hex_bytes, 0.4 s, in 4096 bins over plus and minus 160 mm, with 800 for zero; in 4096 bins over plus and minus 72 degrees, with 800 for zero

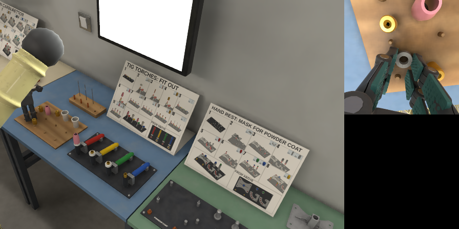R -590 999 1097, 0 100 0, 50 0 -87, 24. Base. Camera 1026, 6 64 76, 100 -10 0

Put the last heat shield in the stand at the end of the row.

80B81D602800800800D60800800800
